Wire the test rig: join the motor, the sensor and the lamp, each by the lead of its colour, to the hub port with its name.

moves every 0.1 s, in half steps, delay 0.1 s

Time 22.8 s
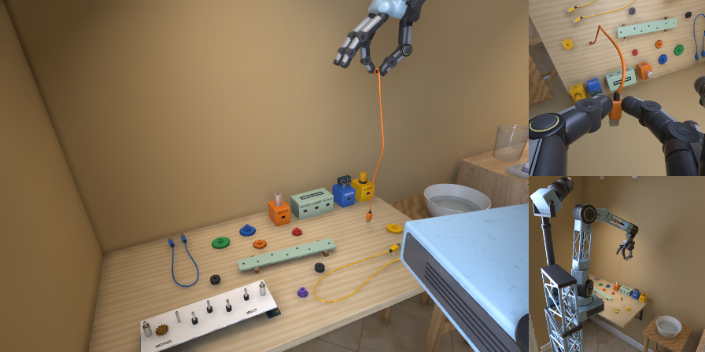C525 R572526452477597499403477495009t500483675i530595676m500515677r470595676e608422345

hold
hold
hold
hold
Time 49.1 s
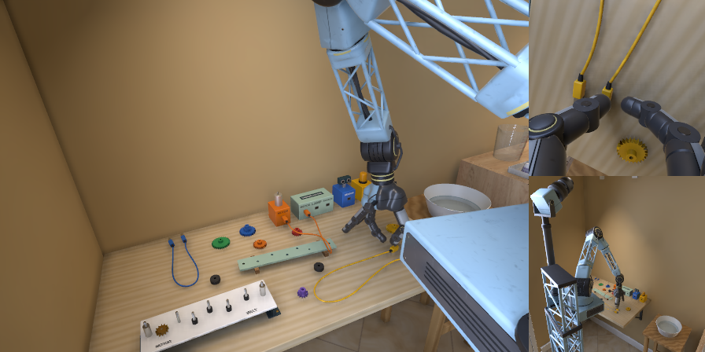C525 R581643428513598486433519571009t500482675i530622659m500514677r470620661e531476394

R505510491t500500501i500502498m500502501r500503497
R510508487m500505502r500503497
R510510483t500495502i500505496r500504497
R511514481503500505500t500494503i500505496
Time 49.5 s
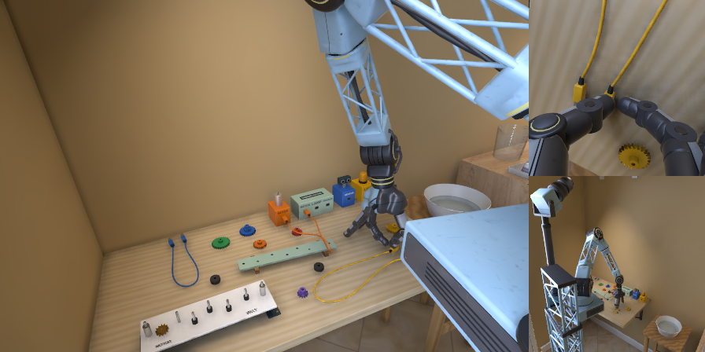C525 R581645427514598486433520571003t500486674i530620661m500513677r470617663e531477395

R511518481507500507500t500492504e544484533
R510512489511502510500r500505496e557476537
R507510491512500512500t500496502r500505496e563474537
R507508495514500514500r500504496e564474535
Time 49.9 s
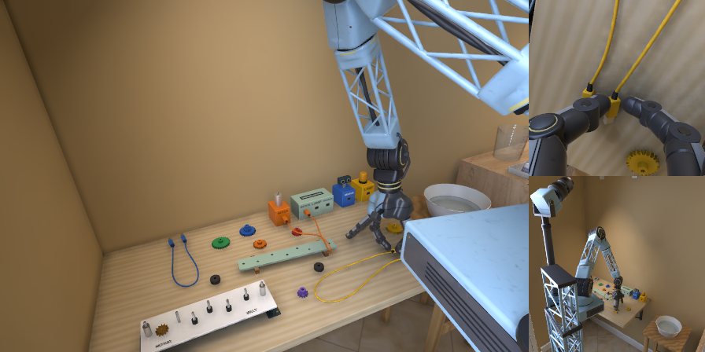C525 R583647423511599489432515572014t500479676i530623658m500516678r470621661e538474399

R509504491514500514500t500501500e545484527
R508504489512500514500r500502498e514502514
R507506493512500512500t500501500r500505496
R503508496509500507500
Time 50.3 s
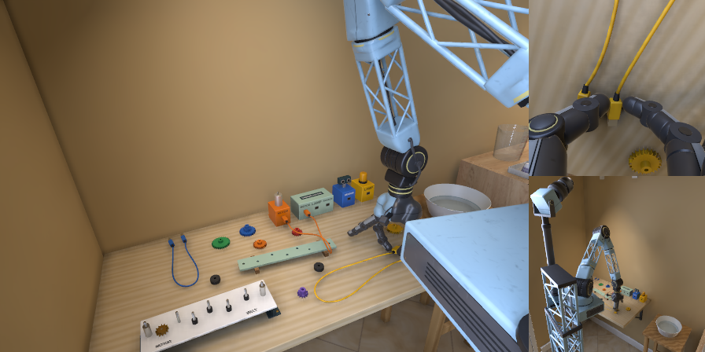C525 R584647422501600498431502573014t500481676i530623658m500517678r470621660e546470404

Rm500499500r500503497
R500508502502500502500m500498500
Rm500497500
Rt500497501
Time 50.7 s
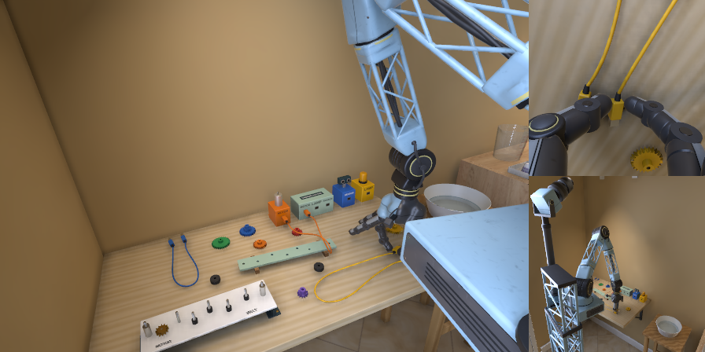C525 R585647422499600502431498573013t500482675i530623658m500519679r470625656e545471404

Rm500496499
Rt500506498i500500499m500486495r500497502
Rt500516493i500497503m500473487r500493506
Rt500525489i500493505m500462479r500493506
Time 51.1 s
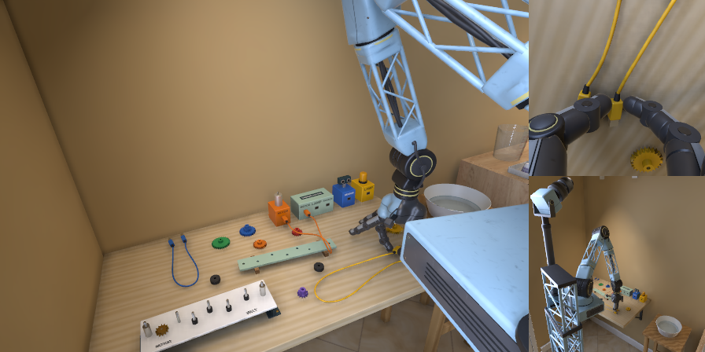C525 R585647422498600502431498573011t500482675i530621660m500517678r470623658e545471404

Rt500524489i500492506r500492506
Ri500492506r500492506
Ri500492505m500465481r500492506
R497492504i500492505r500492505
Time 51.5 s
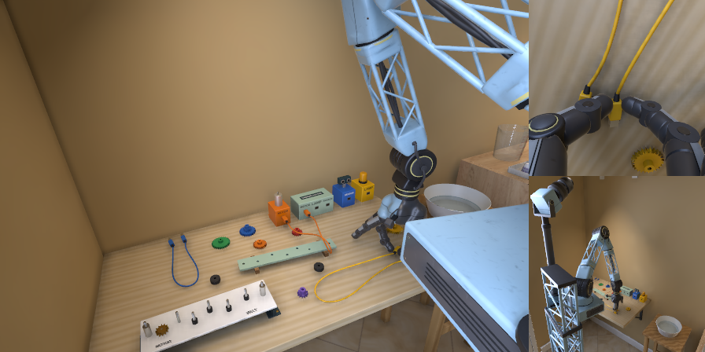C525 R585648422498600502431498573009t500483674i530613667m500515678r470614665e545471404

R497468504i500492505r500492505
R497438510502494502500i500492505r500492505
R494414525503484505500i500492504r500492505e556414449
R487406547503472505500r500492504e547418438
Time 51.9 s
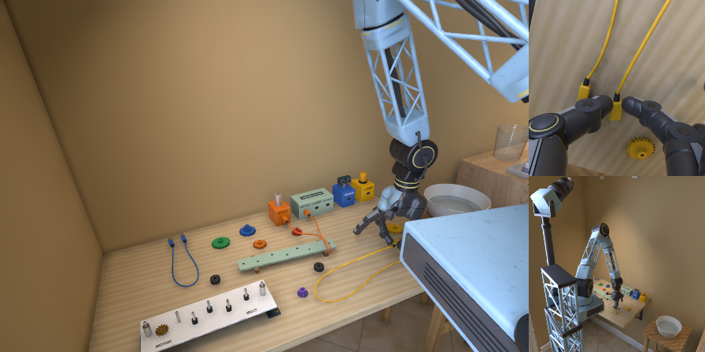C525 R584640423497600503430496571009t500484674i530603673m500516678r470605671e549465400

R478410566505460507500i500496502r500493503e537434441
R472414579505450509500i500496502r500495502e531450452
R462432581505442511500r500496502e526470475
R446454581504434513500e518490501
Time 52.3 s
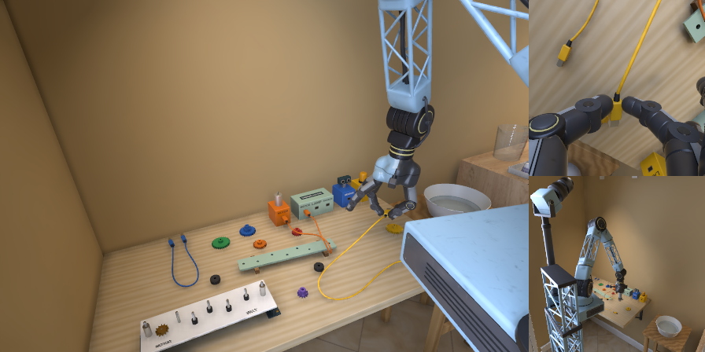C525 R580622436491599504413490548009t500484675i530597676m500516678r470597675e558451389

R429490571502428514500
R420516561502426514500
R416540551500428516500e495548566
R411554544500428516500e488560571
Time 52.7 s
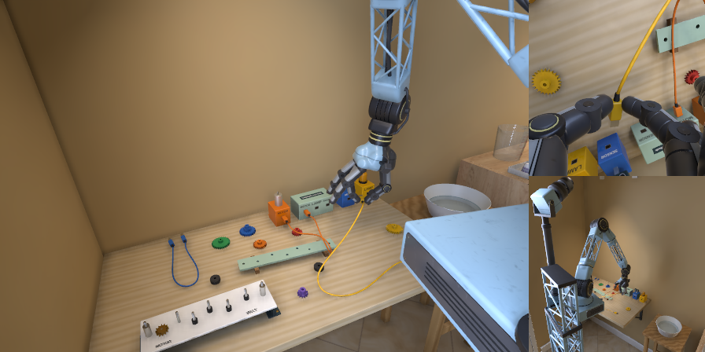C525 R565621450481598498402481500009t500484675i530595676m500516678r470594676e560452393

R411562542500434516500e484568572
R419562543500442514500e484570568
R439556544500460512500e486566559
R459550545501478508500
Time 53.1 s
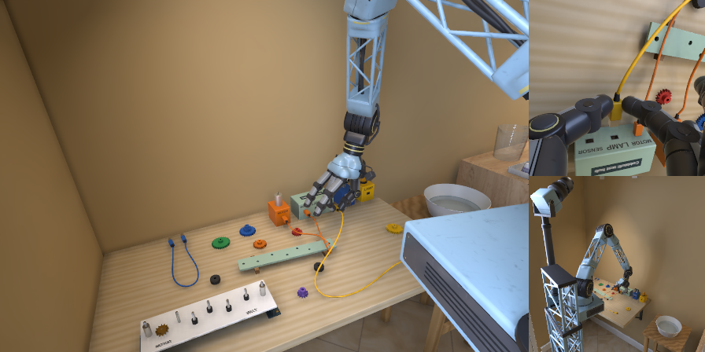C525 R549632458475596487413472459009t500484675i530595676m500516678r470594676e556465406

R476544543501492504500
R484538538
R490526525
R494510511
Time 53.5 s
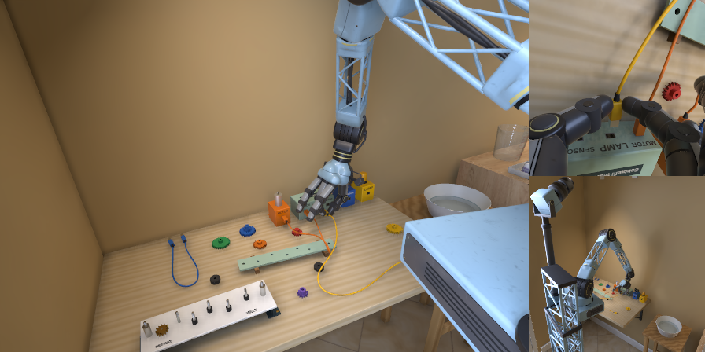C525 R544641466474595485417470454009t500484675i530595676m500516678r470594676e553475415

R500500502
hold
hold
R497500510500494502500
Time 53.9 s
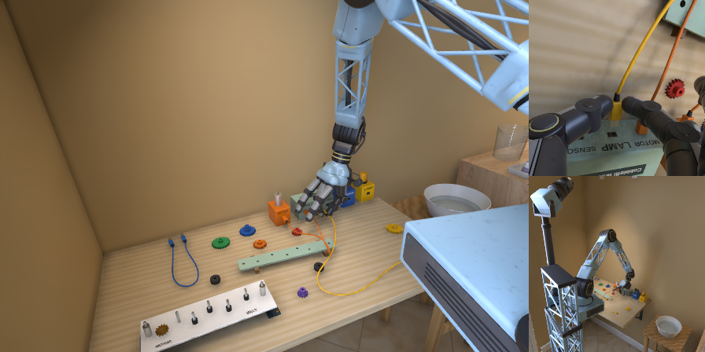C525 R543641467473595486417470454009t500484675i530595676m500516678r470594676e553477416

R493500519502488502500
R493502523
R494502515
R497500508
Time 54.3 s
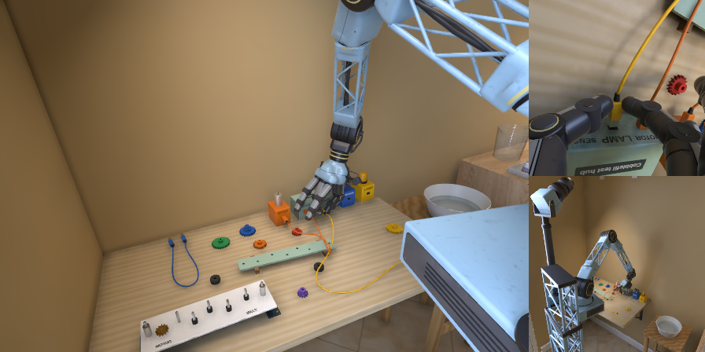C525 R542642470473595485419469449009t500484675i530595676m500516678r470594676e554478417

R499500506
Re494504499
R502500502
R502498502
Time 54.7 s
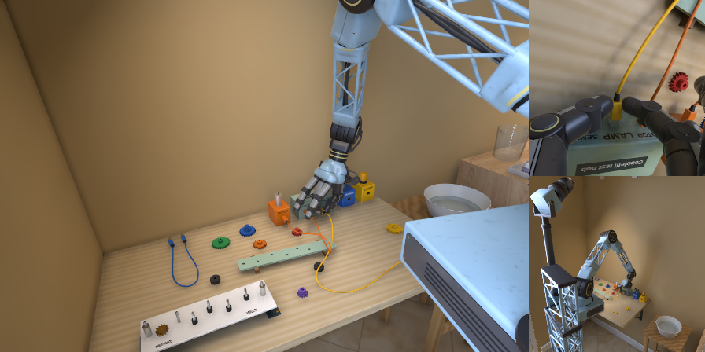C525 R542642471473595485419469449009t500484674i530595676m500516678r470594676e553479418

hold
R499500504
R497500506
R497500506
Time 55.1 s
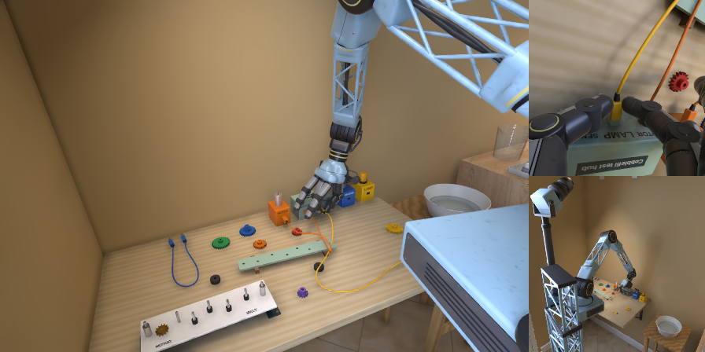C525 R542642471473595485420469449009t500484675i530595676m500516678r470594676e553479417

hold
hold
R492500503504504503500
R487500504507508505500
R487498506507506505500
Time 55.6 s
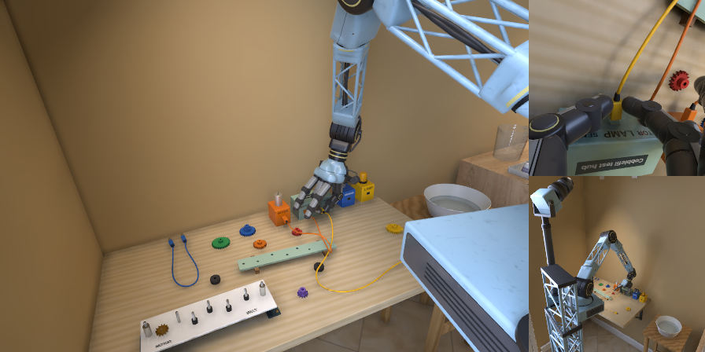C525 R541642472473595485419469450009t500484675i530595676m500516678r470594676e553479417

R488498512507504505500
R488498516507502505500
R488498516509502507500
R490500513517500510500i500499500m500464480
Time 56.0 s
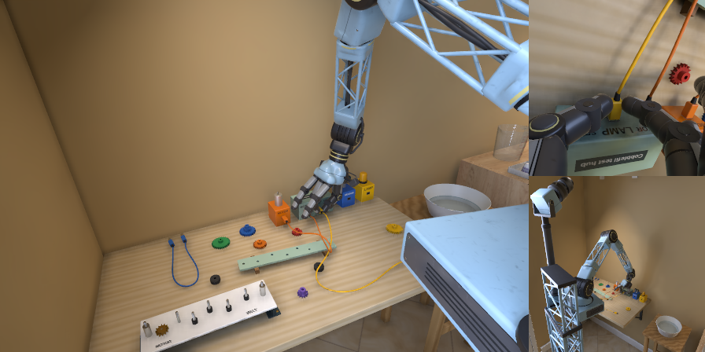C525 R540642473470595491418469451009t500483675i530595676m500515678r470594676e555478418

R492500511524500514500e553478514
R494500511519500511500
hold
R492500511504498503500
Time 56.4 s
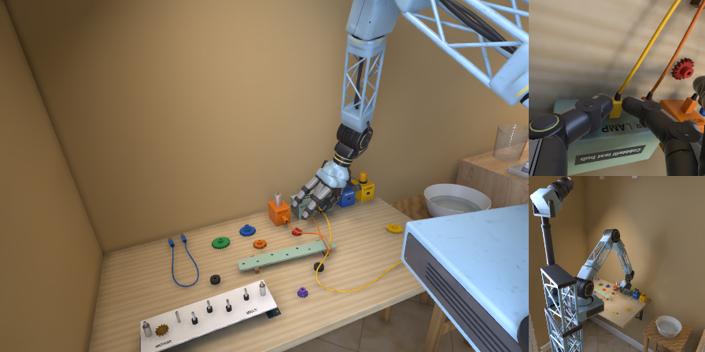C525 R540642473463593501420469449009t500483675i530594676m500516678r470594676e563474420

hold
hold
hold
R495500503
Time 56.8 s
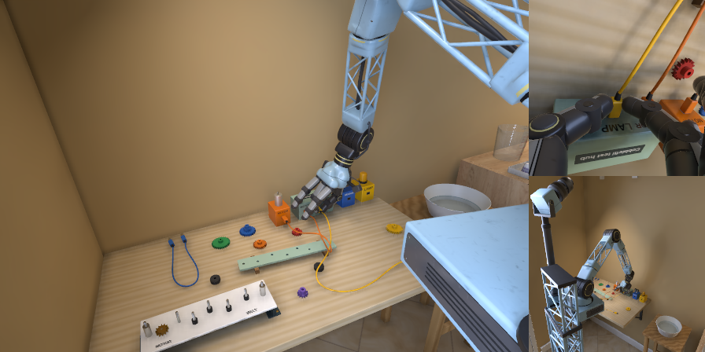C525 R540642473463593502420469448009t500483675i530594676m500516678r470594676e564474420

R500500498
R501500496
hold
hold
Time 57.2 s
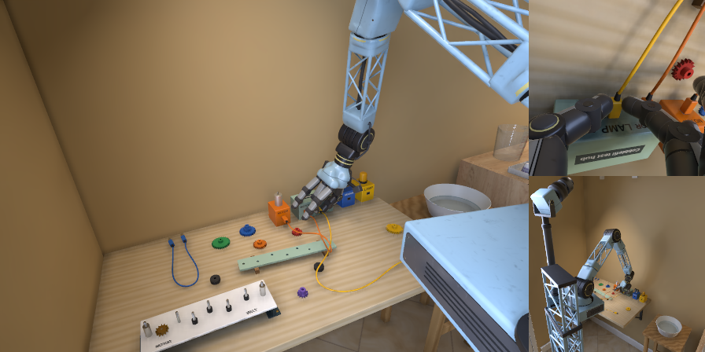C525 R540642472463593502420469448009t500483675i530594676m500515678r470594676e564473420

Rt500518492m500472486
Rt500506498m500490497
Rt500499500m500500501
Rm500501500
Rt500500499
Rt500500499m500500499
